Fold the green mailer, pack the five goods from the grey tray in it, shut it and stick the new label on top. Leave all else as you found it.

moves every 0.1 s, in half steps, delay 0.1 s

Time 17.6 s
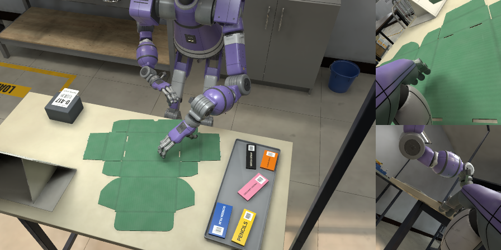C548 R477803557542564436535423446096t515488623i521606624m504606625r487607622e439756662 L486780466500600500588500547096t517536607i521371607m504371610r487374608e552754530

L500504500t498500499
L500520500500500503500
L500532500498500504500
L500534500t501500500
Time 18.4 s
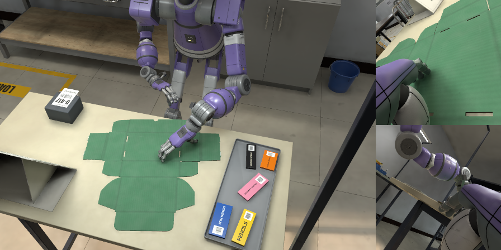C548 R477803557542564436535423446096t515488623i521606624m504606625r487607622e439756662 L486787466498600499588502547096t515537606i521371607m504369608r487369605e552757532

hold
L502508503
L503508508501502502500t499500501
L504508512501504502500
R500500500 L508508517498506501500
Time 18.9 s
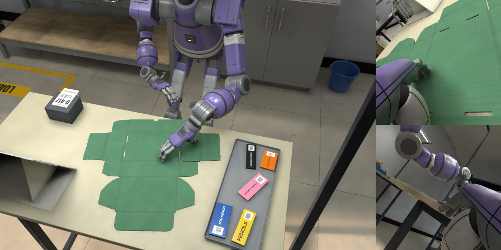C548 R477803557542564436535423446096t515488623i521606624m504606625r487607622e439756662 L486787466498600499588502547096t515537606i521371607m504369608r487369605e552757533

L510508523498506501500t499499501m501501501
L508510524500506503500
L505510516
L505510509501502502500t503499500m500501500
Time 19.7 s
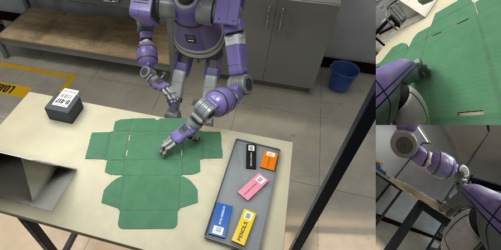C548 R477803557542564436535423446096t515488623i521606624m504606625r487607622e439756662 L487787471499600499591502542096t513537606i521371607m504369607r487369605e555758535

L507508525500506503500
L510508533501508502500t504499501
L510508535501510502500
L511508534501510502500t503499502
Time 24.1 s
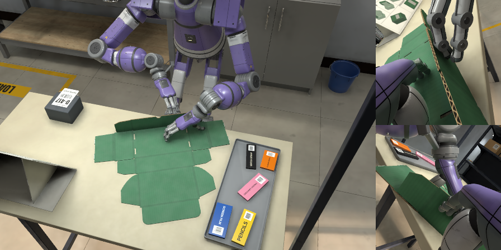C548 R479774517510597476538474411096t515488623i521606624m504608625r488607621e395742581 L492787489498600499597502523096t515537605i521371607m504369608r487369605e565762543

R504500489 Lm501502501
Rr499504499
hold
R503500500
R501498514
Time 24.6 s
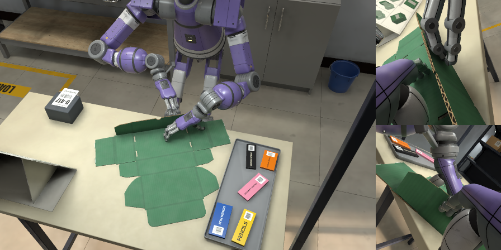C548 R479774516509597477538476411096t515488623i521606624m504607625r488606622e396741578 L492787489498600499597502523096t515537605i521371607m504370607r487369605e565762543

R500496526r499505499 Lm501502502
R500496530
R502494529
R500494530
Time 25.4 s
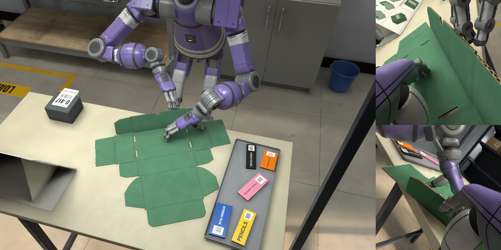C548 R478773525509597478538476411096t515488623i521606624m504607625r487609622e394742584 L492787489498600499597503523096t515537605i521371607m504370608r487369605e565762543

hold
Rr500500499
Rr500500499
L500502500t503498501
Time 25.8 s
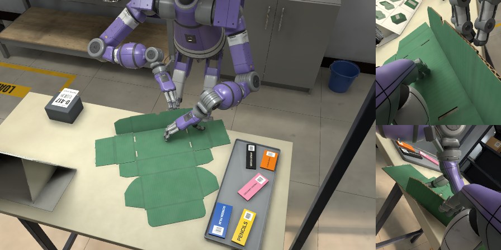C548 R478773525509597478538476411096t515488623i521606624m504607625r487607622e394742584 L492787489498600499597503523096t515537605i521371607m504370608r487369605e565762543

L500490497
Rr500501500 L511484484502500499500
L525480463502500496500t501500500m500499500
L536482449502502493500t499501500
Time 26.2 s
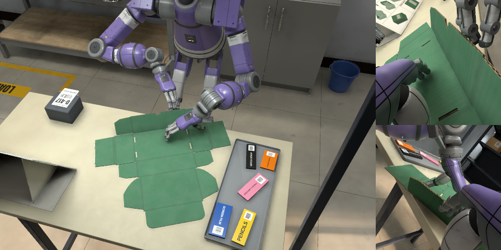C548 R478773525509597478538476411096t515488623i521606624m504607625r488607621e394742584 L494785487499600500597501523096t517535606i521371607m504371609r487369605e565761542

L541484443501502492500t498501500
L541484443501502492500t498501500m500499499
L541484443501502492500
L534486453502500493500
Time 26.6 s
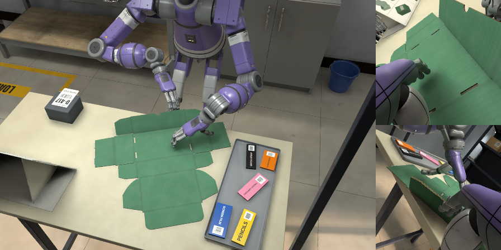C548 R478773525509597478538476411096t515488623i521606624m504607625r488607621e394742584 L502781475504600501598496522096t515536606i521371607m504370608r487369605e565755534

L518494478
L504498495499500498500
hold
hold
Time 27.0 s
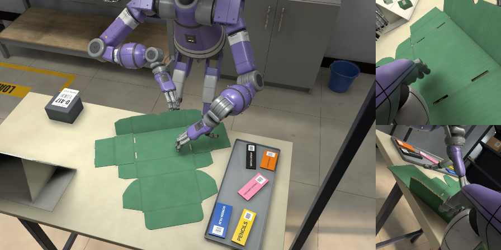C548 R478773525509597478538476411096t515488623i521606624m504607625r488607621e394742584 L505780471507600502597493521096t515536606i521371607m504369608r487369605e565751530

hold
Li500499500
Lt517489507i501497499m500499500
Lt547462510i502493496m500494501r499497499
Lt564428498i504490493m500484498r498493498
Lt549404475i505490491m500480493r496489495
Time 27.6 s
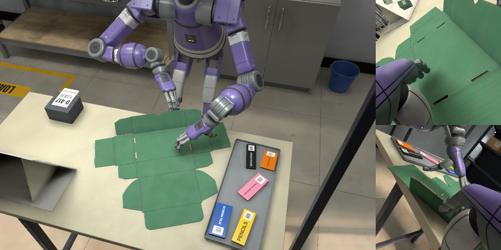C548 R478773525509597478538476411096t515488623i521606624m504607625r488607621e394742584 L505780471507600502597493522096t535524614i522367606m504367608r487368604e565751530

Lt504401460m500489496r496490494
Lt477430468r497494496
Rr500500501 Lt471463483i500499499m500500501
Lt487488494
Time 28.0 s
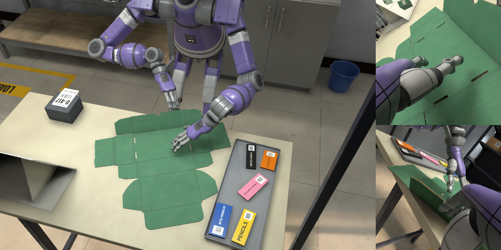C548 R478773525509597478538476411096t515488623i521606624m504607625r488607621e394742584 L505780471507600502597493522042t574410580i527357597m504349603r483356598e565751530

L500504500500500503500t491495499m500499500
Rr500500499 L497520492498502514500m500498498
L496540485495506526500
L495552481495506532500
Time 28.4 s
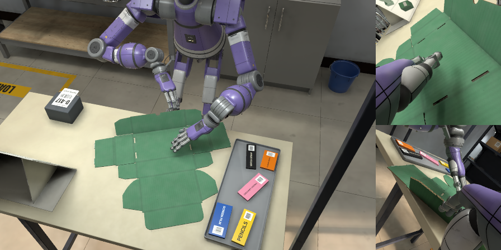C548 R478773525509597478538476411096t515488623i521606624m504607625r488606622e394742584 L505781470503600501598497521029t557397574i527357597m504348603r482355598e565752531

L494552482493506531500
L493542488494504525500
Rr500501500 L497532492495502514500
L499520496
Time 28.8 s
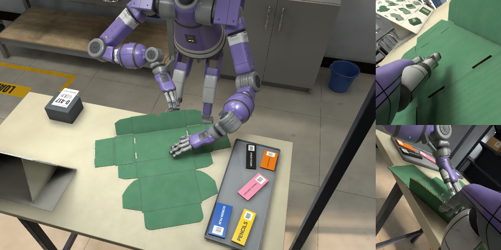C548 R478773525509597478538476411096t515488623i521606624m504607625r488606622e394742584 L503791466482598498597518517029t556396575i527357597m504347602r482355598e564756535

L499514498
L500508500500500500500m500501501
L501506502
hold
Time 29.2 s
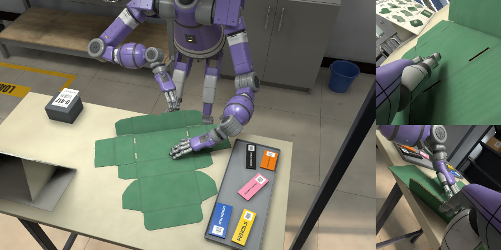C548 R478773525509597478538476411096t515488623i521606624m504607625r488607622e394742584 L503794466479598496596521516030t556396575i527357597m504346600r482355597e563757536

hold
R499508488500502500500 Lm500502503
R497516477501504502500
R495516471503506500500
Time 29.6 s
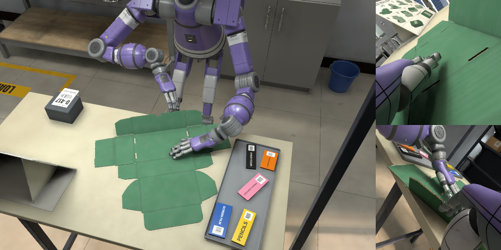C548 R478774524509597478537476411096t515488623i521606624m504607625r488606622e394743584 L503794466479598496596522516030t556396575i526357597m504345600r482355597e563757536

R495508471503506500500e504494482 Lm501503504
R492498471504506502500e503488475
R490490470507504502500 Lm502504505
R488486469507504502500m499501500 Lm502503504
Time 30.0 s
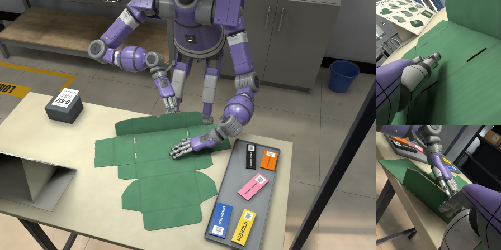C548 R477775518507598480534478409096t515488623i521606624m504605625r488607622e395742580 L503794466479598496596522516030t556396575i526357596m503345600r482355597e563757536

R490488467507506502500
R493492465507506502500m499502500 Lm502502503
R495494464507506502500m499503500 Lm502504504
R500498464508506504500m499504500 Li501501501m503505505
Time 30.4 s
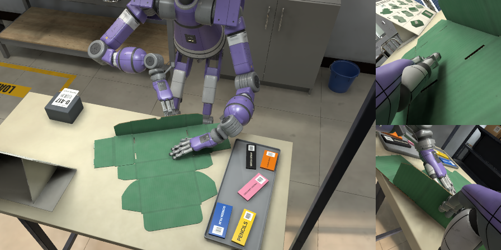C548 R475773512505599484532483407096t515488623i521606624m504604626r488607622e396740575 L503794466478598496596522517031t556396575i526356596m503345600r482355597e563757536

R505500464508506504500 Li501501502
R509506463508506501500m499504499 Li500500501m503504505
R509510465508506501500 Lm503503503
R509514465507506502500r499504499 Lm503503502
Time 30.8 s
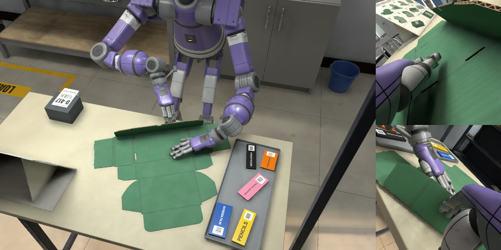C548 R476774505503600491527490404096t515488623i521606624m504604626r488604622e402739567 L502794466478598496596522517030t556396575i527356597m503346602r482355598e563757536

R507516469504504502500m499506499 Li500499498m504503502
R504512479r499505499 Lm504503502
R503506490m499507498 Li500499499m504503501
R500504497501500502500m500508498r500504499 Li500501501m504502501
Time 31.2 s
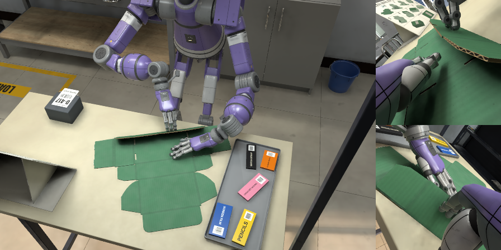C548 R477775501502600492526492404096t515488623i521606624m503604626r487606622e404739565 L502794466478597496596522517030t556396575i527356596m504347603r482355598e563757536

Lm504502500
Rm500506499 Li500501501m503503501
R500504500 Lm502502500
R496496511499498498500r500501499 Lm502500499
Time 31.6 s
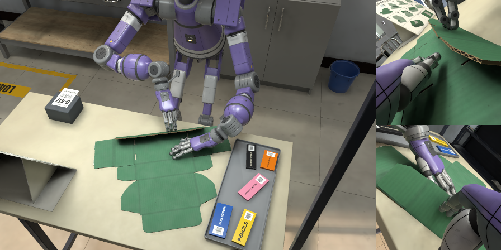C548 R477775501501600493526492404096t515488623i521606624m503607625r487608621e405739565 L503794466479598496596522517030t556396575i527356597m506346600r482355597e563757536

R493488523496496498500 Lm501503504
R491486535493494498500m501504500e471492525
R489490539492494496500r500499500 Lm500503505r501501501
R489494541492492496500m501502500 Lm499503505
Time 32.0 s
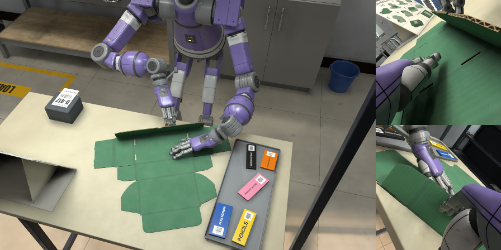C548 R476773506503599489528488405096t515488623i521606624m504609625r487609621e402739568 L503794466479598496596522516030t556396575i527356596m507346600r482355597e563757536

R489500541493492498500m500501500r500499501 Lm499500501
R491506540492492499500r500499501 Lm499502503
R493510536492494496500m500499500 Lm499504505
R496508524m500498500 Lm498504505
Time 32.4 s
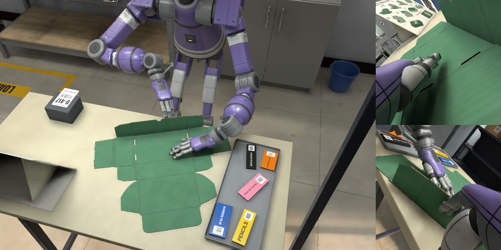C548 R474773514505598483533482407096t515488623i521606624m504610625r488607622e396739576 L503794466479598496596522516030t556396575i527356597m506346600r483355597e563757536

Rm500497500 Lm498505505
R500500500 Lm498505505
hold
Rm500499500 Lm498505506
Lm498504505
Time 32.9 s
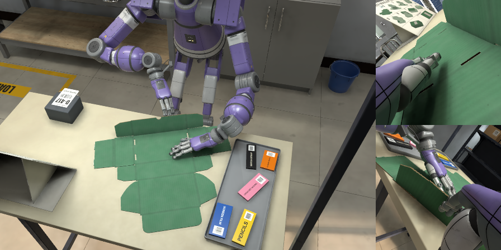C548 R474774516507598482533481408096t515488623i521606624m504607625r488607622e394740579 L503794466478598496596522516030t556396575i527356597m505346601r483355598e563757536

R493494508502500499500t500504501i500495501m500495500r500495500 Lm498505506
R482480519504500495500t500508502m500497500
R483468513504502492500t500520504i500488503m500492501r500492500
R495462491498506494500t501532503i499483503m500489501
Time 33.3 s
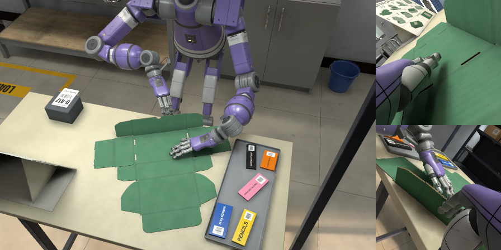C548 R472771518509598483533481407093t515494625i521601625m504603625r488602622e392738581 L503794466478598496596522516030t556396575i527356597m505346602r483355598e563757536

R510464467490510497500t500501499i500497500m500496500
R518472455487514500500m500496499r500495500
R522490453484516499500t499490497i501501497m500496499r500490500e535520463
R524510453481520502500t500503499i500493499r500490500
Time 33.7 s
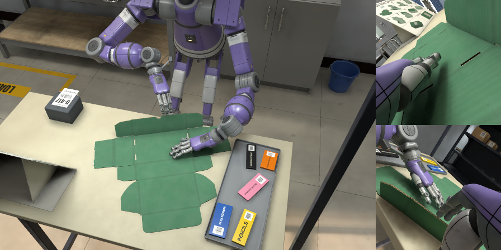C548 R474764511510597476525475407078t515501625i521594626m504595625r488595622e394738578 L503794466478598496596522516030t556396575i527356597m504346602r483356598e563757536

R524518453481520502500t500510499i500490499m500492500r500489500
R521516456484514499500t500504500i500495500m500495500r500495500
R513520462489510499500t500507500i500495500m500491500r500495500
R506530472i500495500m500495500r500495500
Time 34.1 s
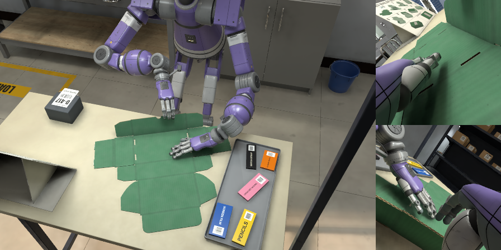C548 R478767501506593464514464408062t515508624i521585625m504587625r488584622e403745572 L503794466478597496596522516030t556396575i527356597m504346602r483356598e563758536

R503528485i500495500m500495500r500495500
R501516492t500504500i500496500m500495500
Ri500498500m500499500
Rt501513498i500492499m500497499r500499500
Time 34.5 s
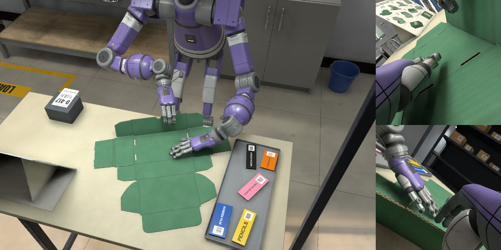C548 R479771498505593463513462408049t515515624i521579625m505580625r488579622e405747572 L503794466478598496596522516030t556396575i527356597m504346602r483356598e563757536

Rt500501500i500499500m499500500
Rt500508499i500495500m500496500r500494500 L500498500
Rt499501501r500495500 L500484500
Rt500503500i500491500m500491500r500491500 L502472499503498498500
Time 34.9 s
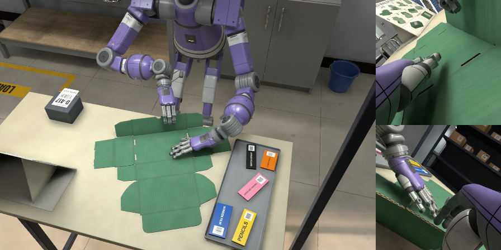C548 R479771498505593463513462408039t515522624i521574625m504577625r488576622e405747572 L503794466478598496596522516029t556396575i527356597m504347603r483356598e564757536

Rt500502500i500496500m500489500r500495500 L502464496
Rt500507500i500493500m500489500r500491500 L509460493508498501500m501498497
Rt500510500i500496500m500490500r500495500 L521454488517496502500m501496496
Rt500503500i500496500m500496500r500494500 L530452487521494504500m501496496
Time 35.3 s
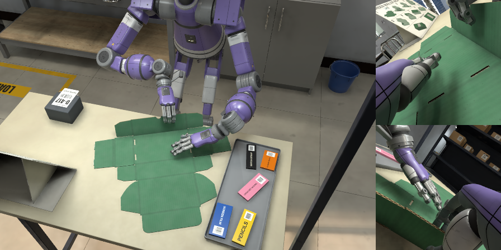C548 R479771498505593463513462408024t515527624i521566625m504565625r488566622e405747572 L504786465479598500596521518028t556396575i527356597m503350605r483356598e564756534

Rt500503500i500496500m500496500r500494500 L532450485522494503500
Rt500503500i500496500m500496500 L530452487524494504500
Rt500503500i500496500m500496500r500494500 L532452485524494504500
Rt500504500i500496500m500495500r500494500 L532452485524494504500
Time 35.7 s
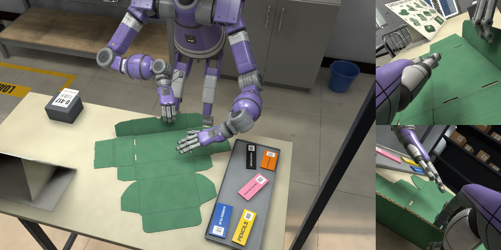C548 R479771498505593463513462408014t515532624i521561625m504559625r488560622e405747572 L510776463476596515595520525029t556396575i527356597m504347603r483356598e566750529

Rt500504500i500496500m500495500r500494500 L532450485524494504500
Ri500495500m500495500r500494500 L525464490517496502500
Rt500504500i500495500m500495500 L512482496508498501500
Rt500504500i500495500
